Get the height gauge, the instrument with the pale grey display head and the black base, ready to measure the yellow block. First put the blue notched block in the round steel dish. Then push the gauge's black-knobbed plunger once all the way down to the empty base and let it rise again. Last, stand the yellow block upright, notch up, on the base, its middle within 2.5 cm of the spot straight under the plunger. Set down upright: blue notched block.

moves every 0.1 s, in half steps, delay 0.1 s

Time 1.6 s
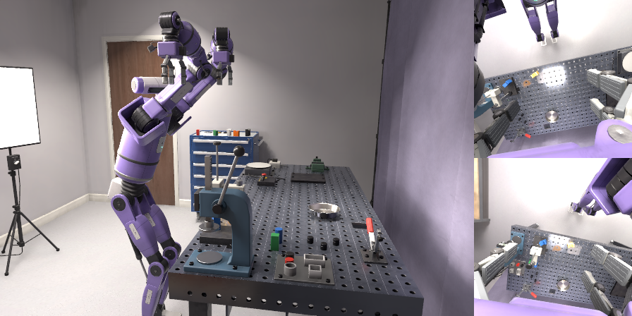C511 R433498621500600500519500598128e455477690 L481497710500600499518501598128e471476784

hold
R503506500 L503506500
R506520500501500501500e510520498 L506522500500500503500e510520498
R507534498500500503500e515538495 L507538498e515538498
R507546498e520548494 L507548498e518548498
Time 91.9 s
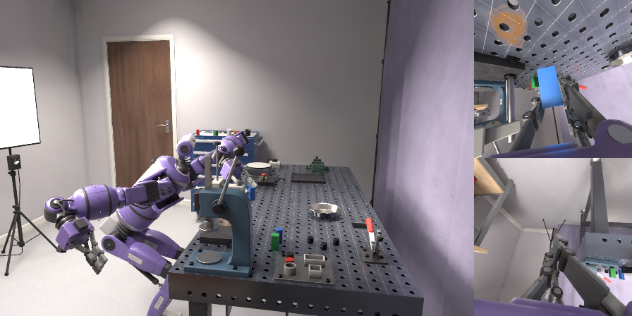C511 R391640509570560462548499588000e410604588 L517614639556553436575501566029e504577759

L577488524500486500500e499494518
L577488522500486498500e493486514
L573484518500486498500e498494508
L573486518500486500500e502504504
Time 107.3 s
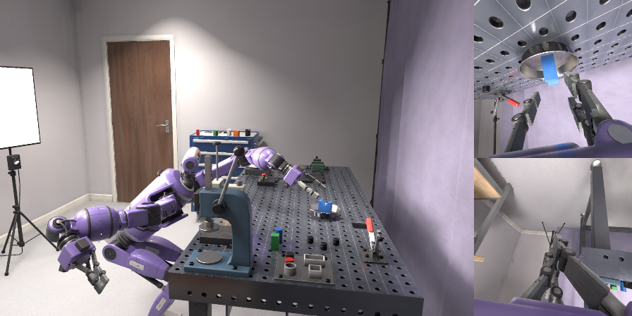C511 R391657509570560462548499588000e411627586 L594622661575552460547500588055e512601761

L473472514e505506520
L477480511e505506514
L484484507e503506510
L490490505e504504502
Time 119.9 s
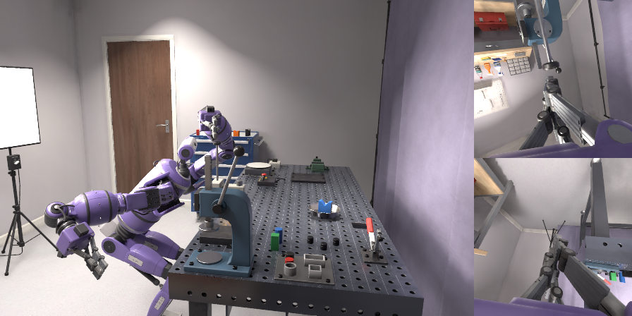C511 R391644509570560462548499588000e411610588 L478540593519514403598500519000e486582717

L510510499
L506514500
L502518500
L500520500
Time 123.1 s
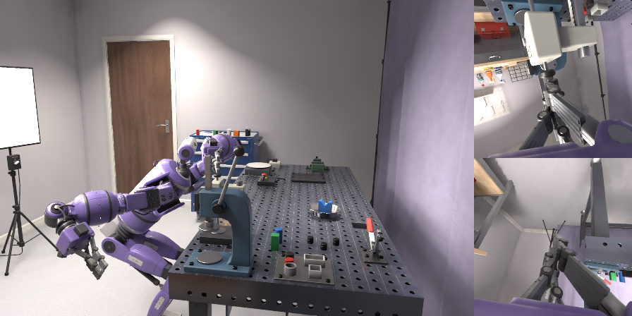C511 R391644509570560462548499588000e411611588 L480575593519513403598500519000e496584730

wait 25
L500506498
L500508498e506516492
L500510498
hold
L500512498
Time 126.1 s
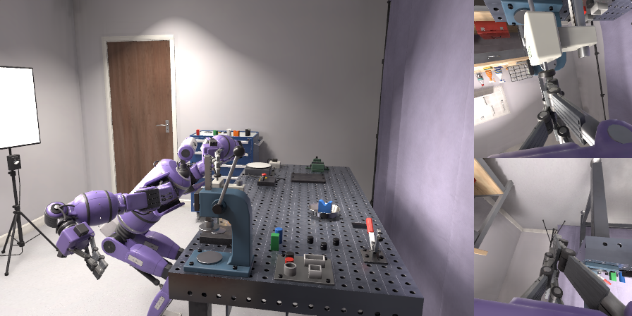C511 R391644509570560462548499588000e411611588 L480575593519513403598500519000e497586729

hold
hold
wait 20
L500504496
L500494496e500506496
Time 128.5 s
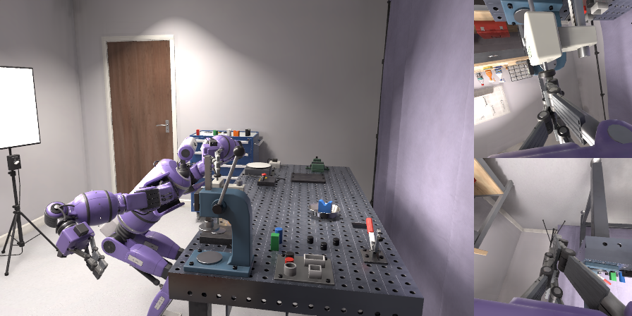C511 R391644509570560462548499588000e411611588 L480575593519513403598500519000e497586729

L498482498e500508492
L498474500e496502492
L498468500e497504490
L500466500e497510484
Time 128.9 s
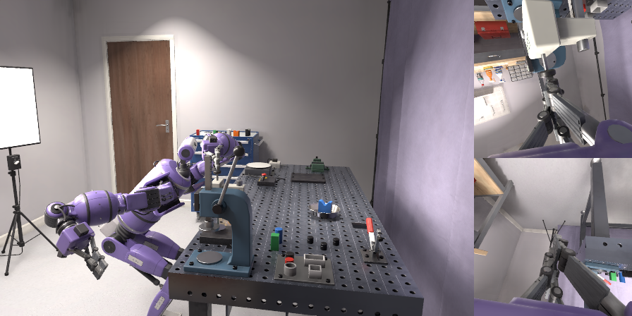C511 R391644509570560462548499588000e411611588 L480570593519514403598500519000e497587727

L500464500e497512484
L500462498e493508482
L500458498e491508479
L500460498e491510477
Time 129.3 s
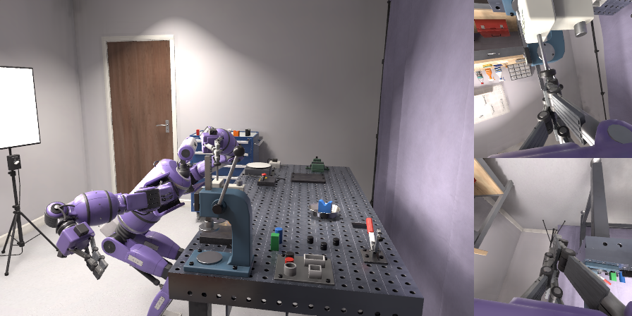C511 R391644509570560462548499588000e411611588 L480561593519514403598500519000e495589723

L502462498e491510479
L502460500e489506481
L502460502498500500500
L500460502
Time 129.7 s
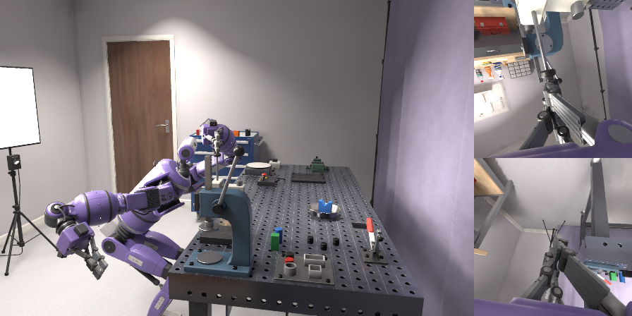C511 R391644509570560462548499588000e411611588 L480552593519514403598500519000e493589719

L500456502
L500458500
L500464500
L502470500
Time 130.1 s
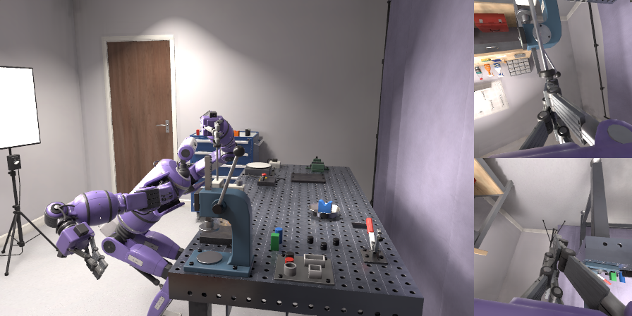C511 R391644509570560462548499588000e411611588 L480543593519514403598500519000e488584718

L500474500
L500478498
hold
L500496500
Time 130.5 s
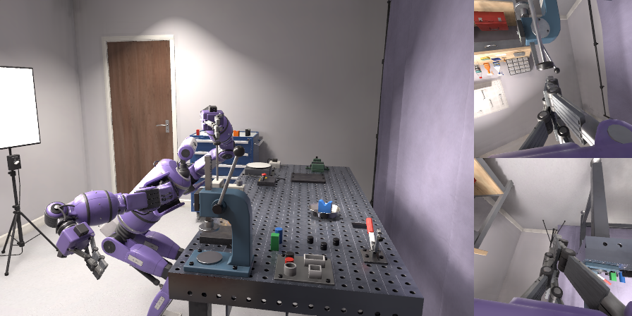C511 R391644509570560462548499588000e411611588 L480539593519514403598500519000e486581717

hold
hold
L501500514
L502500530
L503502544
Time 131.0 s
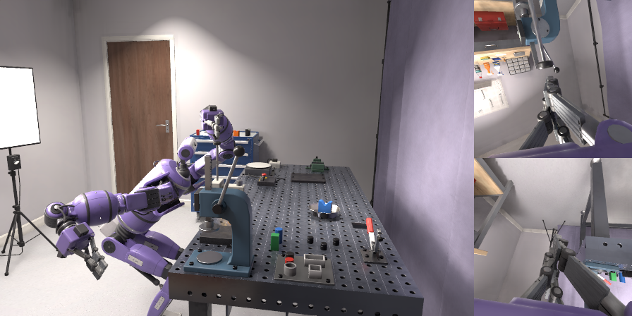C511 R391644509570560462548499588000e410611588 L480539596519513403598500519000e488582720

L503506554502500500540
L504516564504500500540
L506522574506502500540
L505530580510502503540e538504566
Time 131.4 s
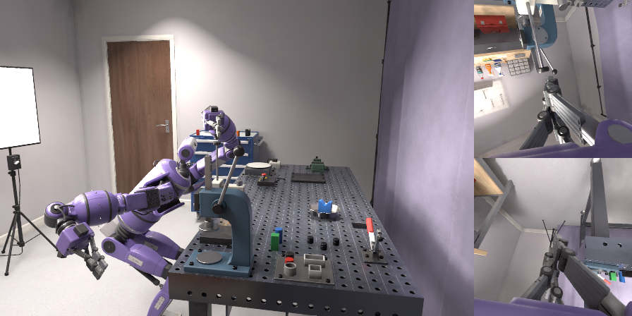C511 R391644509570560462548499588000e410611588 L481542610519515403598500519000e497583731

L505536580512502503540e529488582
L506544576514502503540e523484587
L508548577514502503540e519488589
L510552573514502503538e515492589
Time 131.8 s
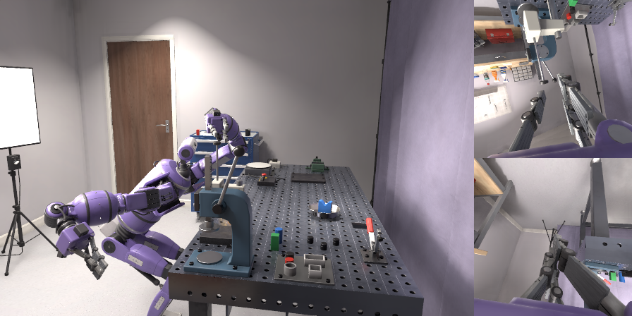C511 R391644509570560462548499588000e410611588 L483552630518524405598500518058e503582750

L512554569514502503500e511494587
L508558567514502503500e507498583
L506562566514502501500e503500580
L504564562514502503500e502504574
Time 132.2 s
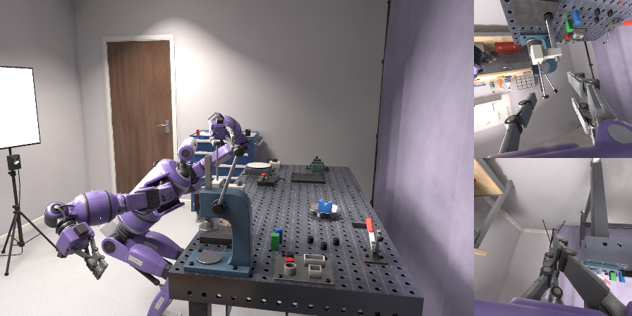C511 R391644509570560462548499588000e410611588 L484564643516532407599500517070e505581770

L505562558512502503500e498504570
L505564554512502503500e494504568
L503570550514502503500e490504564
L501574548514502503500e491508558
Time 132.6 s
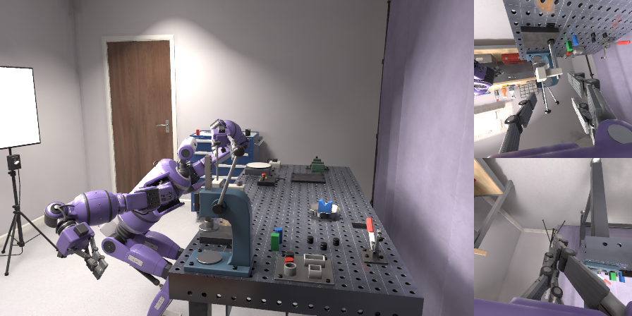C511 R391644509570560462548499588000e410611588 L485579656514540410599500516070e504582785

L499576546514502501500e491508554
L497576544512502501500e489508549
L496578540512502503500e489508545
L496582534512502503500e494512534
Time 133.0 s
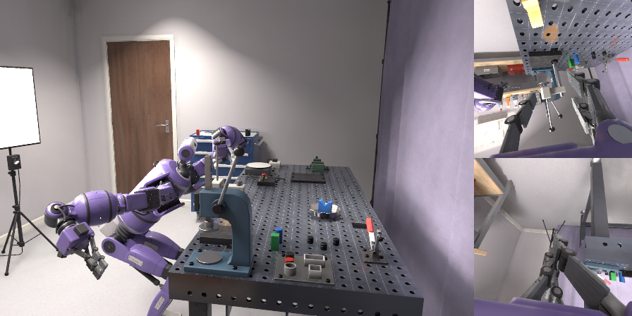C511 R391644509570560462548499588000e410611588 L485596666513548413599500515070e501585797

L494582530510500503500e494510528
L497582522508500502500e492504528
L499578516e497510518
L497570510e499508512
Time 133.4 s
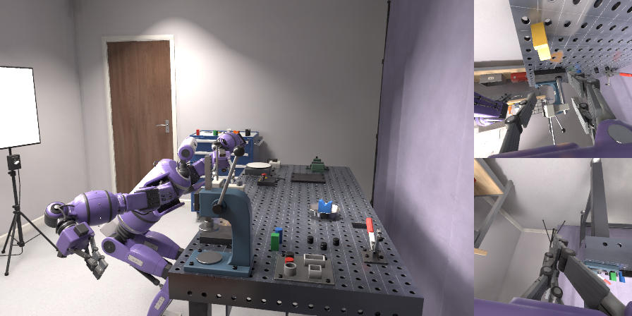C511 R391644509570560462548499588000e411611588 L484614671512552416599501514070e500587803

L498558506e498500506
L498542502
L498528500
L500516498
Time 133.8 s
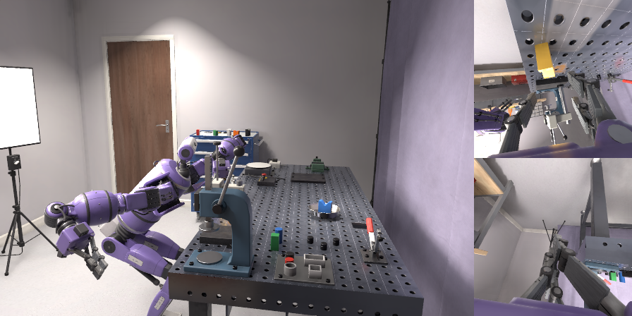C511 R391644509570560462548499588000e411611588 L484624671512553416599501514070e501588803

hold
hold
hold
hold
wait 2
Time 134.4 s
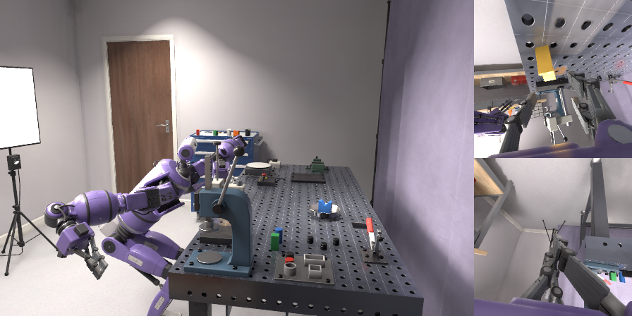C511 R391644509570560462548499588000e411611588 L484625671512553416599501514070e501589803

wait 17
Le496494502
Le490486503
Le488482503
hold
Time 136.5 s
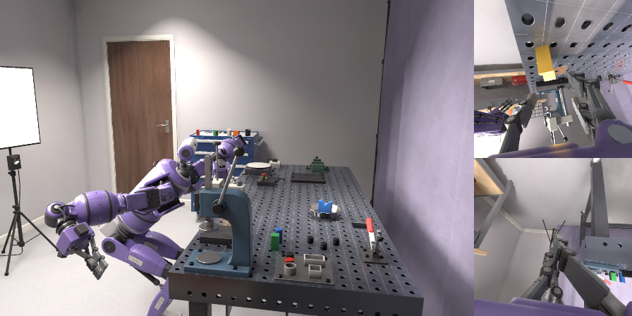C511 R391644509570560462548499588000e411611588 L484625671512553416599501514070e499586803

hold
hold
L500510498500500500490
L498518494
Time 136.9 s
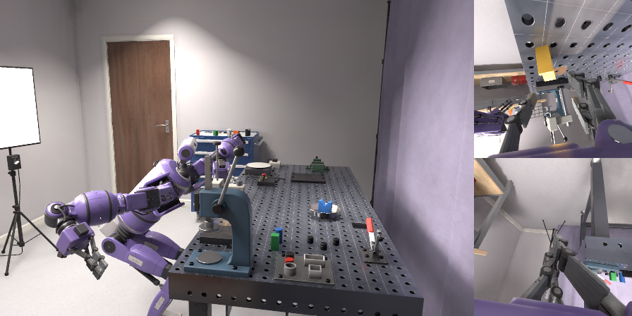C511 R391644509570560462548499588000e411611588 L484625671512553416599501514070e500586803

L497526488e509500482
L497530486e509498480
L497532488498500498500e511504479
L497534488e511504479
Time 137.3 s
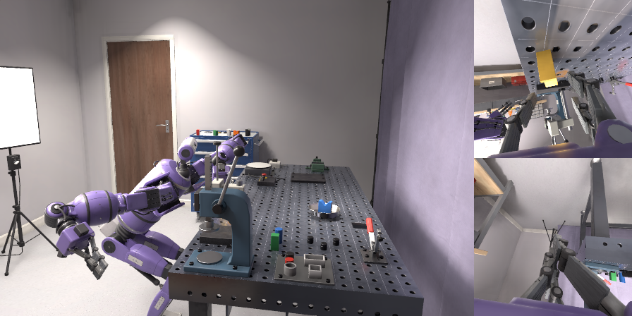C511 R391644509570560462548499588000e411611588 L483631669512552416599500514060e502587799

L497534488e507498476
L497530488e505494478
L499524490e505498480
L498522492e507500484
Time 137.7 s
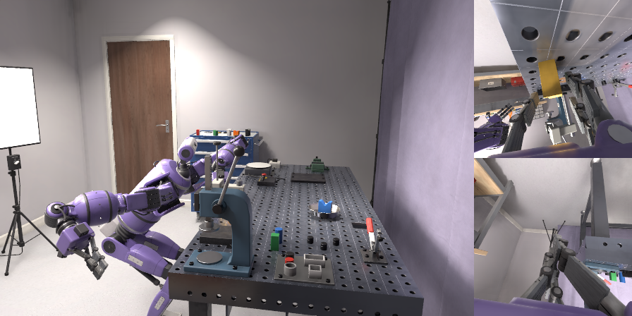C511 R391644509570560462548499588000e411611588 L482638666512552415599500514060e504586794

L500518496e503498488
L500510498e500496494
Le498496498
hold
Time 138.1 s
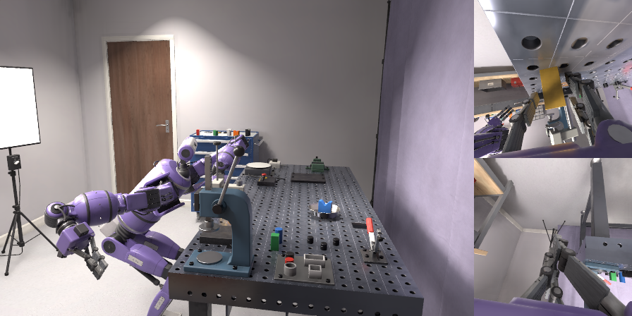C511 R391644509570560462548499588000e411611588 L482641665512552415599500514060e504586792

L502500500
L502500500500500500460
hold
hold
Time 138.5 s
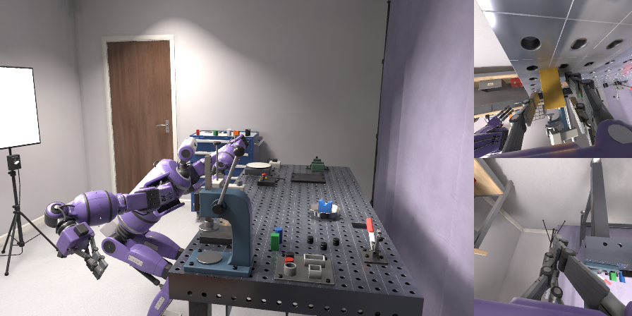C511 R391644509570560462548499588000e411611588 L483641665512552415599500514060e504586792

hold
hold
hold
hold
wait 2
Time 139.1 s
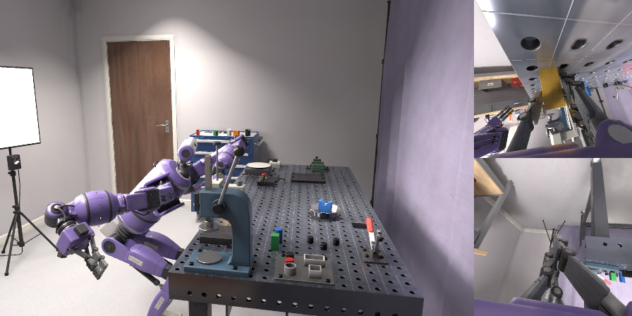C511 R391644509570560462548499588000e411611588 L483641665512552415599500514029e504586792

hold
hold
hold
L500492500
L498484498e498496504
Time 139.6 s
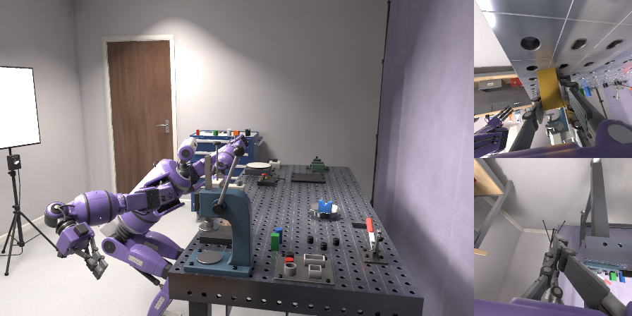C511 R391644509570560462548499588000e411611588 L483641665512552415599500514029e504586792

L498476496e502504502
L500472494e504506502
L499468488e504504494
L497466480498500500500e505502484
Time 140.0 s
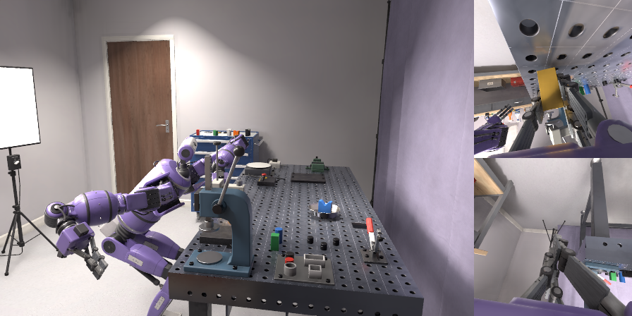C511 R391644509570560462548499588000e411611588 L482636664512552415599500514029e504586792

L494472468e506496468
L492476457e511500455
L491482451
L493488448
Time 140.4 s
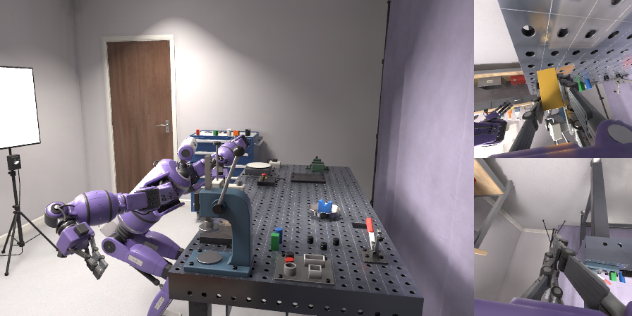C511 R391644509570560462548499588000e411611588 L481630656512552415599500514029e506585783

L491492441
L492498437
L492500437e500494434
L492500437
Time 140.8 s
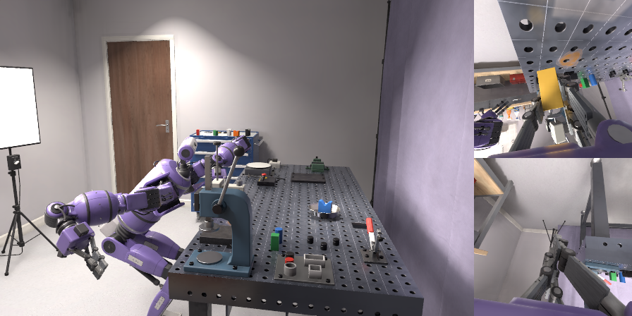C511 R391644509570560462548499588000e411611588 L479629642512552415599500514029e507584768

L492500435
L496502434
L500504434e500518436
L500504436
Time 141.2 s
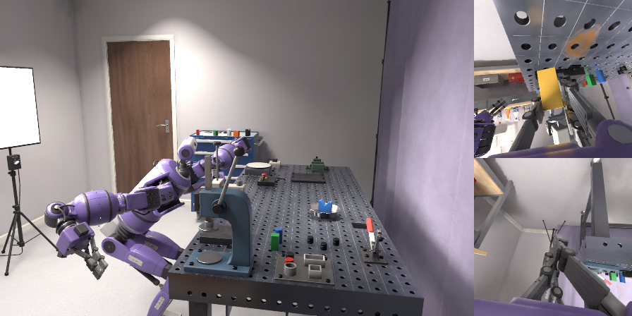C511 R391644509570560462548499588000e411611588 L478629627512552415599500514029e506586753

L502502436
L502500436
L502502438
L503502442
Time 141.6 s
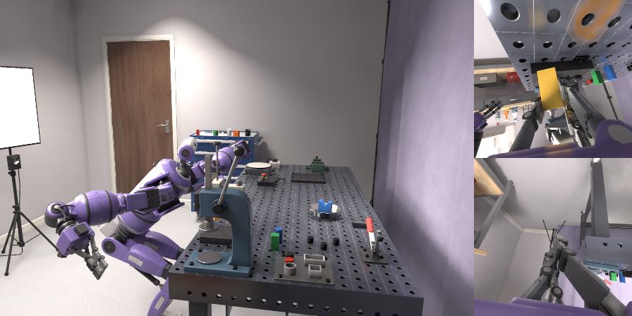C511 R391644509570560462548499588000e411611588 L478630613512552415599500514029e504588740

L505502446
L507500450e482502459
L507500456
L506502462
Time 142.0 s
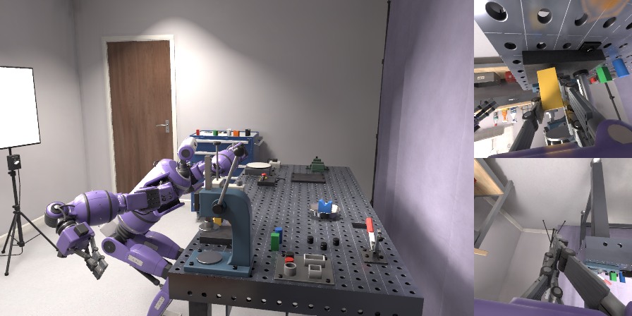C511 R391644509570560462548499588000e411611588 L479630601512552415599500514029e500590730

L506506466
L508508470e485498477
L505512480e485492483
L501514488e495504488
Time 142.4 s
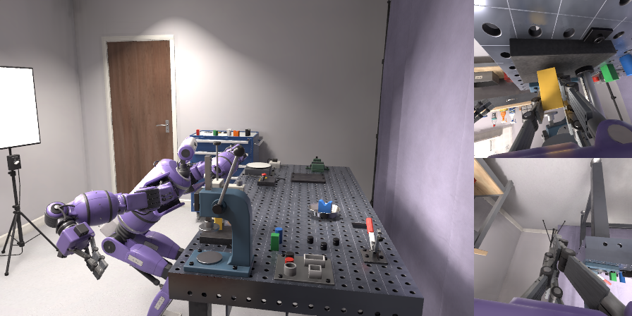C511 R391644509570560462548499588000e411611588 L481632593512551415599500514029e497590725

L498512494
L500508498
L500506500
hold
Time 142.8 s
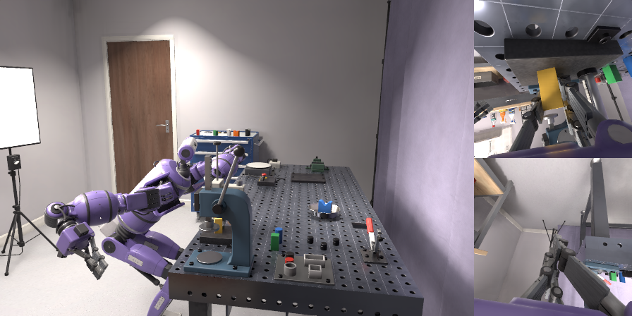C511 R391644509570560462548499588000e411611588 L480634592512551415599500514029e498591724

hold
L500504500
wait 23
L500504500500500500531
hold
hold
hold
hold
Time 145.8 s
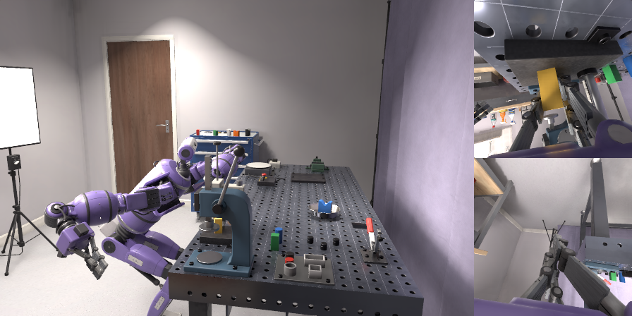C511 R391644509570560462548499588000e411611588 L480634592512551415599500514041e498591724

hold
hold
L500498508
L499496518e513506515
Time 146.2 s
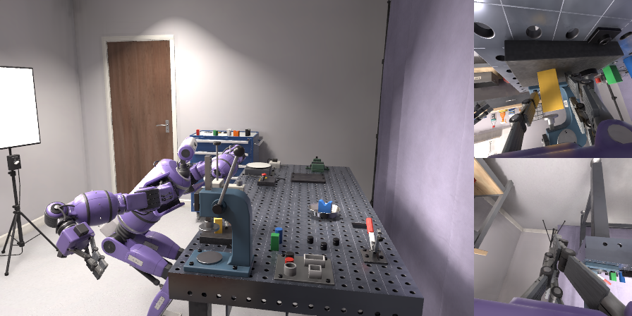C511 R391644509570560462548499588000e411611588 L480634592512551415599500514060e498591724

L498494526e517506521
L496492534
L494490542
L493488550
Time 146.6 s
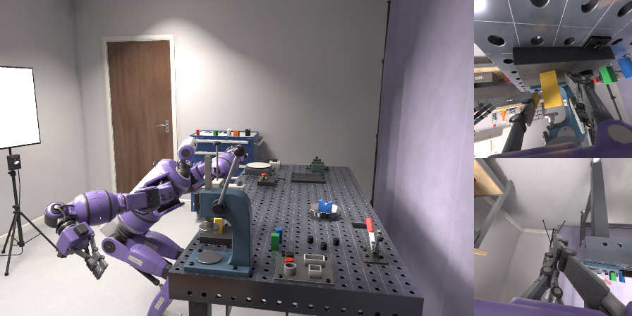C511 R391644509570560462548499588000e410611588 L479633599512551415599500514060e501591731

L495484556
L497480560
L500476562e517492557
L500474564
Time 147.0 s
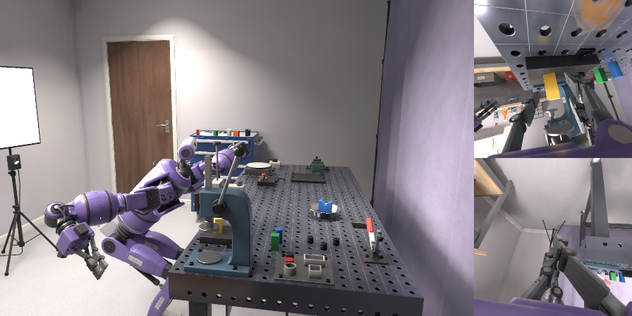C511 R391644509570560462548499588000e410611588 L478629612512551415599500514060e505588742

L504476564
L508476565
L510476563e510498563
L513474559e509500561
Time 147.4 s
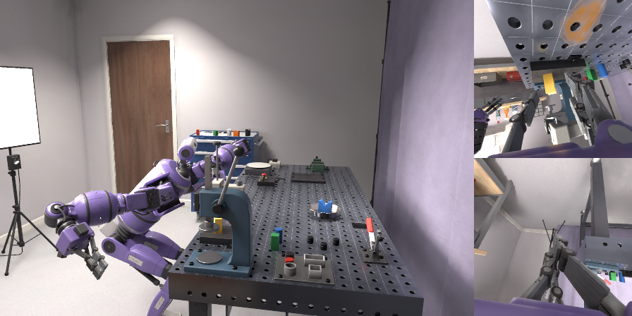C511 R391644509570560462548499588000e410611588 L480623627512551415599500514060e507587757

L513478557
L511480555
L511484547
L510486539
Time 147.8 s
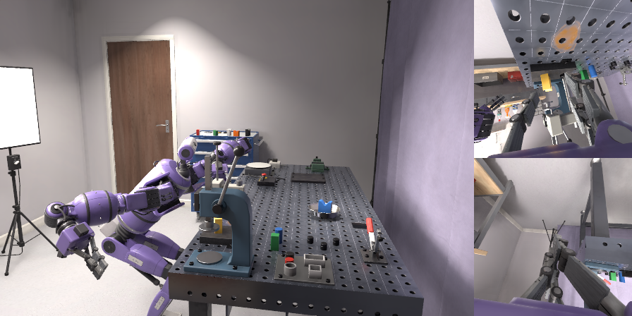C511 R391644509570560462548499588000e410611588 L482618639512551415599500514060e508586770

L506490530
L505492522
L503496512
L502498504
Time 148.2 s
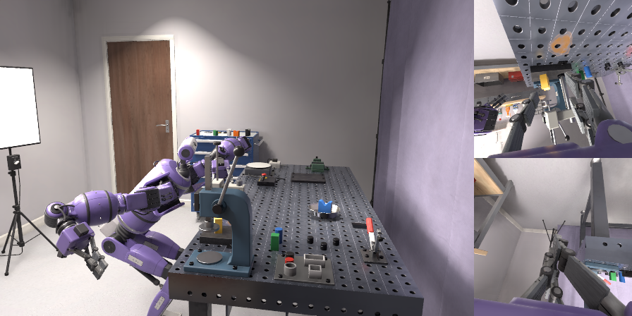C511 R391644509570560462548499588000e411611588 L484616646512551415599500514060e507586776

hold
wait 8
R500500500500500500540
R500500500500500500540
R500500500500500500540
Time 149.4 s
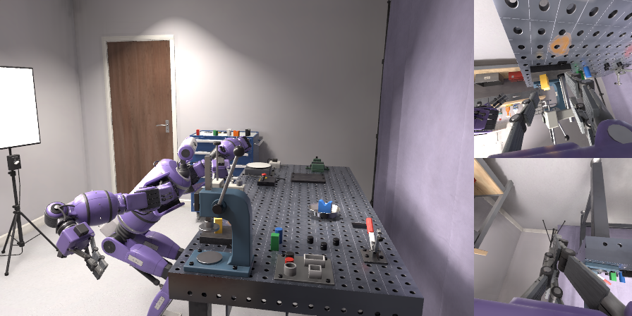C511 R391644509570560462548499588000e411611588 L484616646512551415599500514060e507586776

R500500500500500500540
R500500500500500500540
R500500500500500500540
R500500500500500500540
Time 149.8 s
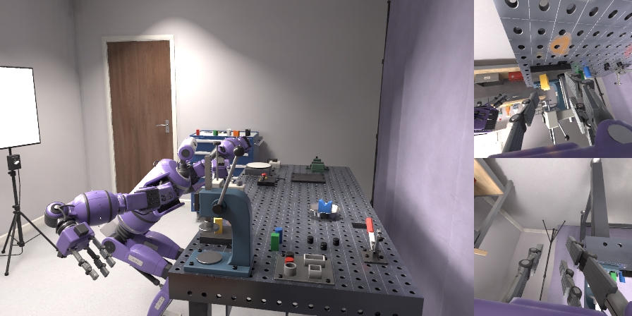C511 R391644509570560462548499588061e411611588 L484616646512551415599500514060e507586776

R500500500500500500540
hold
hold
hold
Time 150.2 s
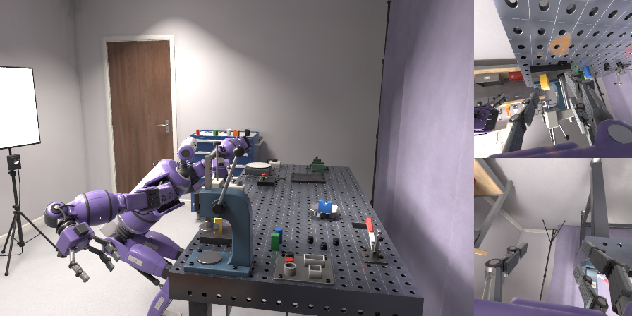C511 R391644509570560462548499588100e411611588 L484616646512551415599500514060e507586776

hold
hold
hold
hold
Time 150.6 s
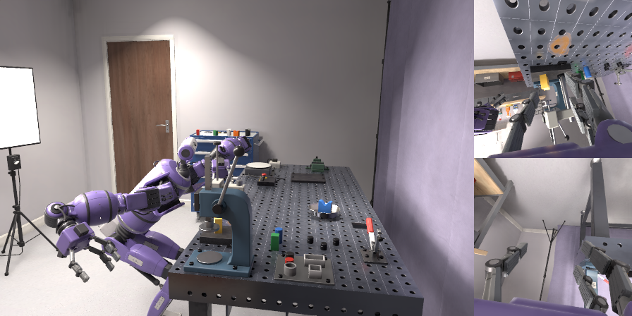C511 R391644509570560462548499588100e411611588 L484616646512551415599500514060e507586776

hold
hold
hold
hold
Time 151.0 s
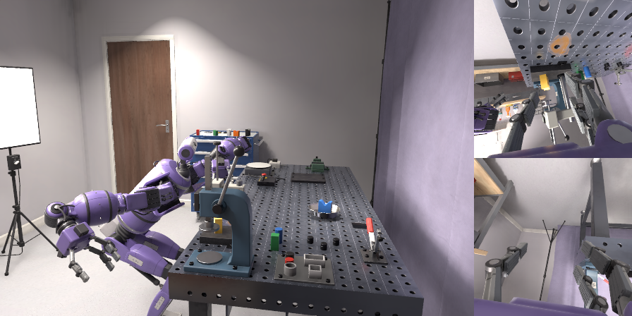C511 R391644509570560462548499588100e411611588 L484616646512551415599500514060e507586776

done
